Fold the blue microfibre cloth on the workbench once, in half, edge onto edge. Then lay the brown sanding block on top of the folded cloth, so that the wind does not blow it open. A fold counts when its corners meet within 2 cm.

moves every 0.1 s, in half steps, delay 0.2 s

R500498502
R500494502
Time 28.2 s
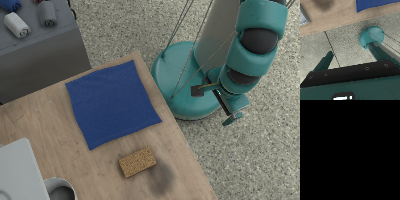C570 R554679311500600500456500590110e566617365

R500480502e500482500
R502464502e502466500
R502454502e502454500
R500454504e500454500
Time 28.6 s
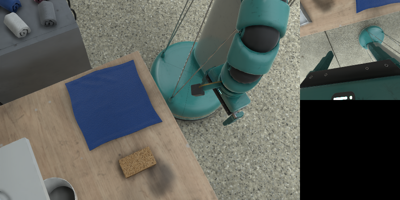C570 R554675311500600500455500590110e566616365

R500460502e502458502
R500474502e500474500
hold
hold
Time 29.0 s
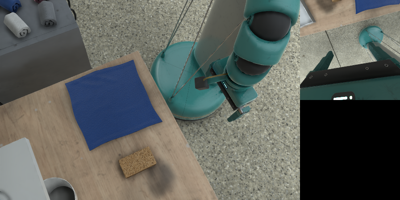C570 R554667311500600500455500590110e566606365

hold
hold
R472498496496502506500
R439500489493502513500
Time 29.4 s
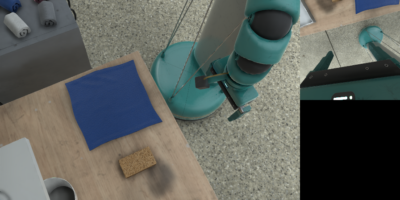C570 R554666311500600500455500590110e566605365

R411502485491504517500
R397502486489504519500
R389506491490504521500e464530499
R387512495492502521460
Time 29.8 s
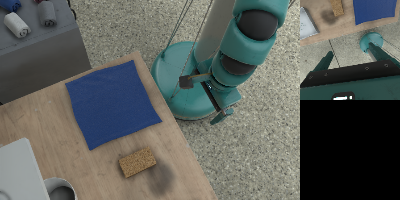C570 R540667308491599495457500590110e563608364

R386516499492502523460
R386520503492502523460
R388524509494500521460
R393530513495498518471
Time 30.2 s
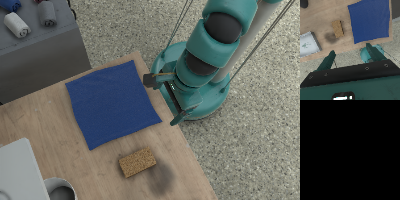C570 R516670307475596490459499591085e554615363

R397538516495498518500e461536515
R398544524497498516500e459536517
R404548528499498514500e457536517
R408552531499498512500
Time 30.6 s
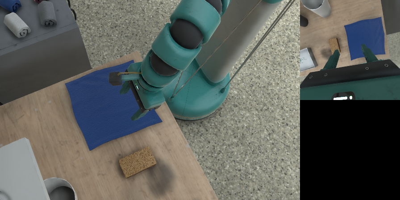C570 R492677309463592487458496591057e544624365

R413554535499498510500
R419554539498498506500
R438542533
R460530525496500502500
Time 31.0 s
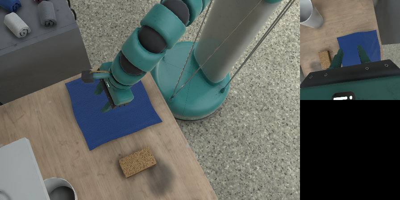C570 R473689316457589487458493590045e535631369

R472526522
R470524521498500502500
R469522519
R472522520
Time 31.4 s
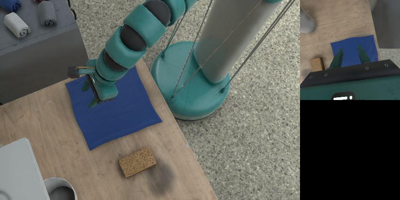C570 R463696321456589486458494590045e528635372

R476522522e441608545
R476522522498500500500e432618556
R482534524e428612558
R484546527e432592554
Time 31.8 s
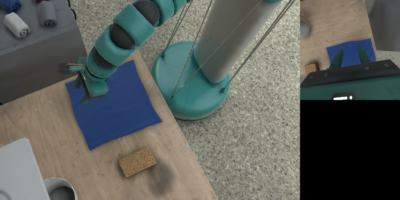C570 R456699325455588486460494591045e523640375

R477554536500494496500e429576562
R463552543496500494500e423562566
R458548548494502495500e419554569
R460562547494502495500e421562569
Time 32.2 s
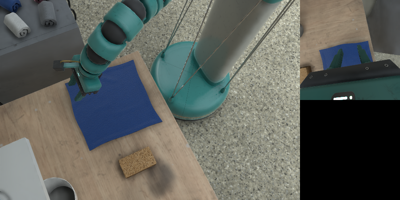C570 R450707330456588484458496591045e510657385

R465574543496504496500e437572559
R478568528e463564537
R491550513498500498500
R498526504
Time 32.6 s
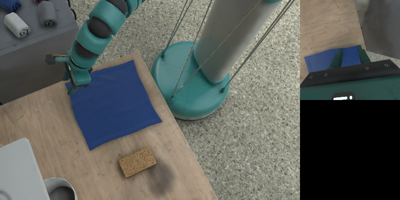C570 R441721340458589483460499592045e495670399

hold
R502500500
hold
R502500500
R502504502
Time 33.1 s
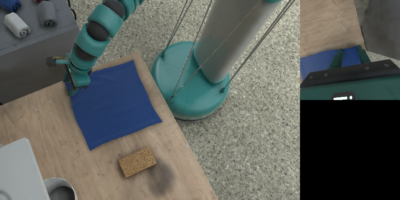C570 R441726341458589482460500592045e493675401

R502508502
R502510502
R502510502
R504510500
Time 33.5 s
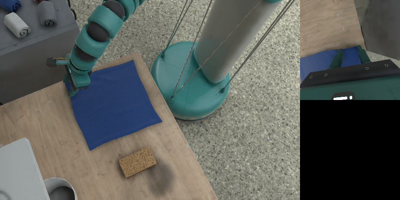C570 R441728341458589482460500592045e493676401

R504510500
R502510500498500500500
R502508502
R502510502
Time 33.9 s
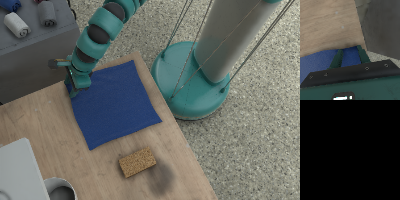C570 R441730341458589482460500592045e494677401

R502510500
R502510498
R502510498
R502498500
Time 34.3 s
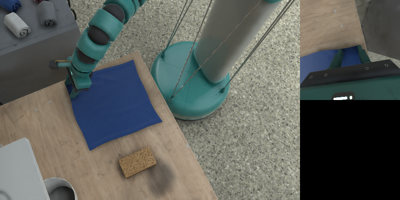C570 R441733341458589481460501592045e494679402

hold
hold
hold
hold
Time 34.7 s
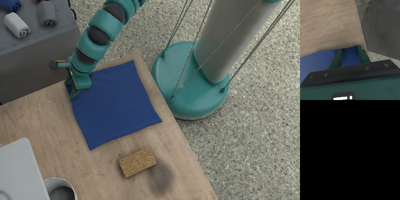C570 R441733341458589481460501592045e494679402

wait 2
R504502500
R504502500502500500490
R504502496
R505504492502500500490
R507504489500500500500
R507504489500500500490
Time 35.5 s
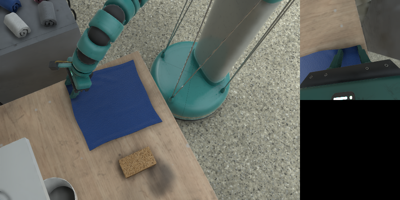C570 R441733341458589482460500592045e494679401

R507504489500500500490
R507504489500500500490
R507504489500500500490
R507504491500500500493
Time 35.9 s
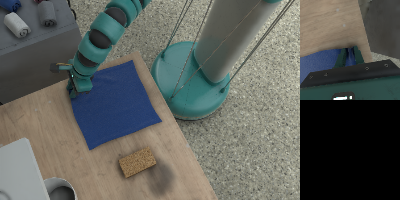C570 R442733339458589482460500592025e496678398

R505504492500500498493
R504504496
hold
hold
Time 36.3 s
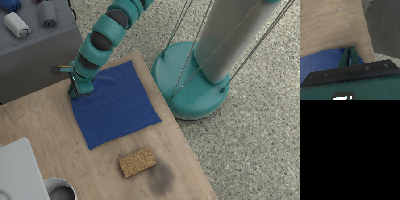C570 R443733337458589482460500592007e497678397

hold
R504502500
hold
R502504500
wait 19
R502502500
hold
R502504500
hold
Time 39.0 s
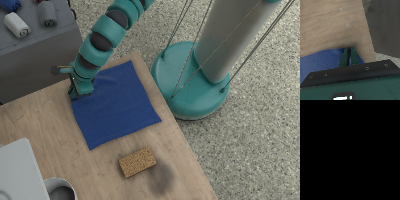C570 R443733336459589482460500592007e497678396

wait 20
R513480507498496504500
R525460514497492508500
R534452519495490508500
R542458525495490508500
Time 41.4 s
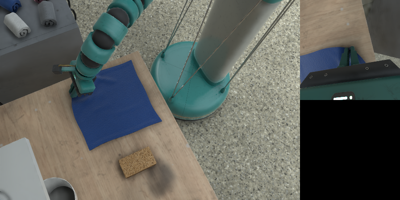C570 R445730337457588480458500591006e497678398

R546460524495490508500
R548466528495490508500
R552470528495490508495
R557480532497490508500
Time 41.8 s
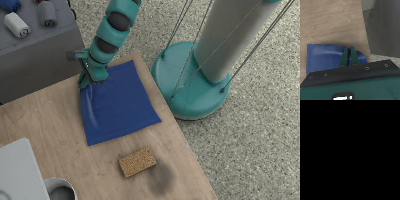C570 R454720342452584473452501587006e493679411

R559486531497490508500
R559494531495490506500e506508548
R559502531495490506500e510512545
R557510532495490508500e514516545
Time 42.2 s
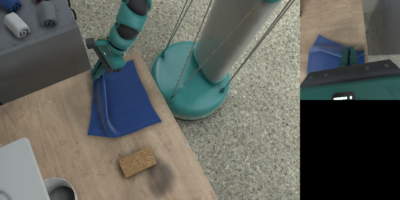C570 R466717349449579466445501584004e494681422

R557520530495490508500
R552526528495490508500
R548532526497490508500
R544538523496492506500e531542538
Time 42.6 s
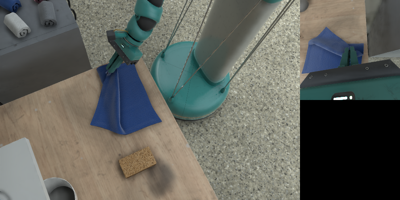C570 R478719356447574458439501579004e497684432

R538542519498494504500e533546531
R532542518500498502531e522530522
R519524511e509510511
R508508503e502502506
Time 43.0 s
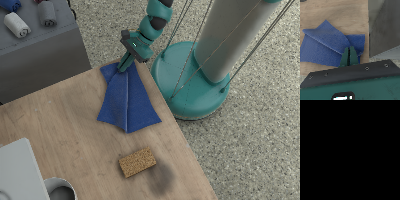C570 R486728361446571454435500576004e503692440

Re500500502
hold
hold
hold
hold
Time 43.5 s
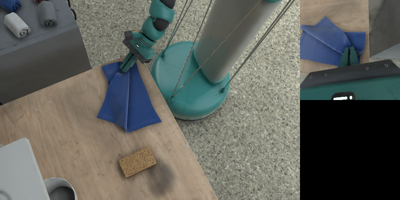C570 R488730362446571455436500576004e504694441

R502498500
R502480498
R500460494500498500500
R494448478504492498500
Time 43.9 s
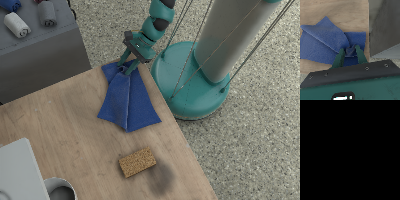C570 R488730362446571455435500576035e504694441

R490446455508484495510
R482464429509476493500
R477490416513472491500
R477498412515470489500
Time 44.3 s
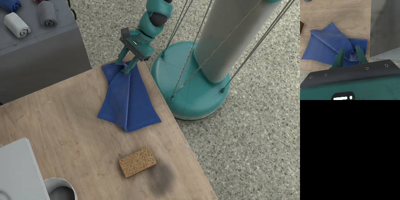C570 R486720357450573453431499572035e501689436

R479500415513470491500
R479502417513468491500
R477500416513468491500
R477508420511472493500
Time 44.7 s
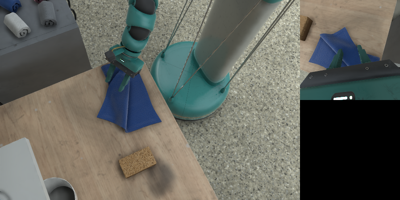C570 R480719339467582453417498556045e496683421

R480514425508478495500
R486524449506486498500
R494534474504492500500
R499528492
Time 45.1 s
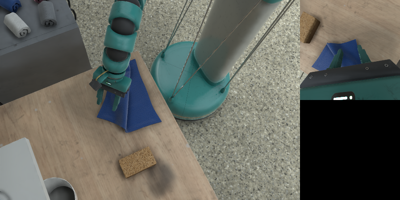C570 R475721321482588455407500537045e497678403

Re504518496
hold
hold
R502510494
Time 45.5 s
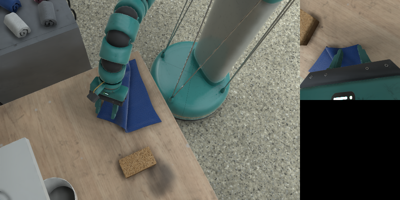C570 R474726317484589457406500534045e499680398

R503518490500498500500
R503522492
R502524498498498500500
R502520500
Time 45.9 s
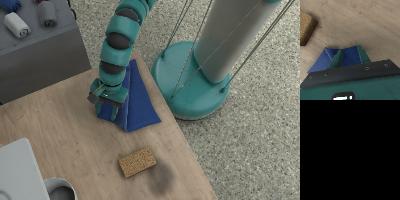C570 R474728316485589456406500533045e500681397

R502514502
hold
hold
hold
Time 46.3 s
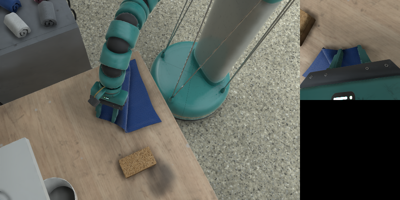C570 R474732316485588455405500532045e500683397

R502504500
hold
R502504502
R502506500502500500490
R504504500
R506504500500500500490
R508506499
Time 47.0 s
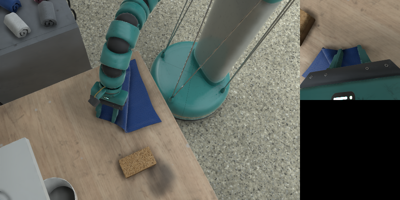C570 R474733316485588455405500532045e500683397

R506504500500500500490
R508504499502500500490
R506506500502500500490
R508506499500500500490
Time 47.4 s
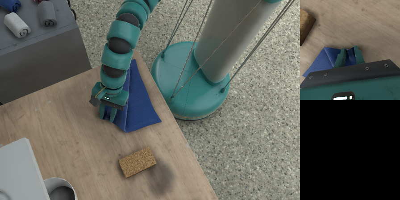C570 R475733315485588455405500532026e501683397

R506504500500500500492
R506504500502500498492
R504506500
R504506500500500500500
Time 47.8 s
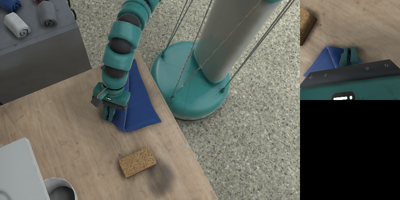C570 R476733315484588455405500532007e501684397

hold
hold
hold
hold
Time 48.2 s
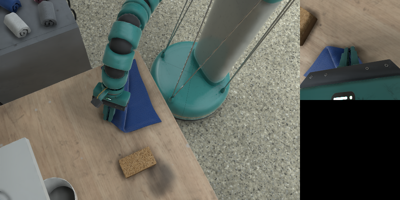C570 R476733315485588455405500532007e501684396

R504504502
hold
hold
R502506500
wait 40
R512478499498512502500
R522458500496524504500
R530448500496528504500
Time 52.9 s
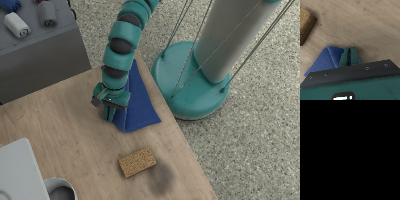C570 R476733315485588455405500532007e501684396

R534448497494528504500
R538452497494530504500
R542458495494530504500
R544468494494530504500
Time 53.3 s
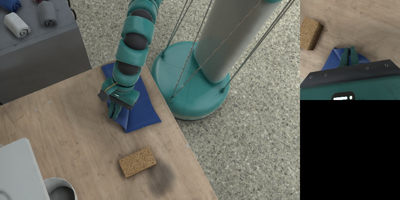C570 R481723315474586456413498549006e506681396

R546478496496530504500
R548486496496530504500
R548496498494528504500
R548510498494528504500
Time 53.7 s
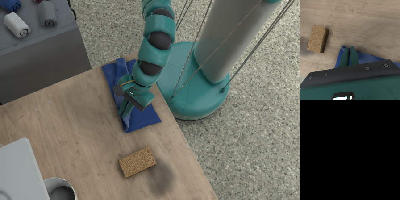C570 R490717315462584460426498567006e515680392

R544520498494530504500
R542528499494528504500
R536536499496526504500
R530542502498516504500
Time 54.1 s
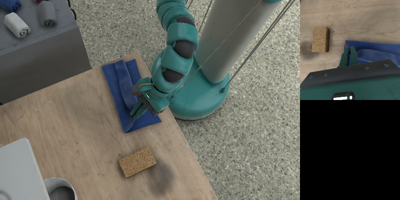C570 R500719314452581466442499581006e528682388

R528540500498506502529
R516528503
hold
hold
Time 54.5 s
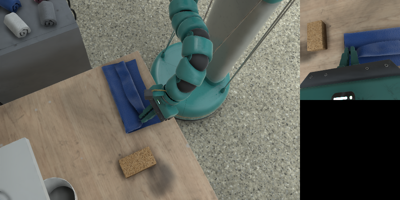C570 R506728314446579471452500588006e539686386

hold
hold
hold
hold
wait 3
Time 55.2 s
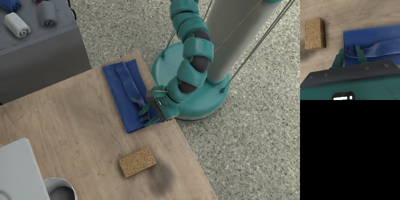C570 R507729314446579471452500588035e539687387

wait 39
R502496500
R502482502502500498500
R498464504502502498500
R481456518502504496500e470470498
R464458531504506494540
R446476549505506490540
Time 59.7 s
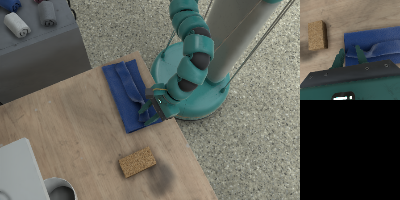C570 R506724315447580472453500588035e538685386

R433496560507508487540
R429506560505508490540
R436510555505506492540
R455518542504504494540
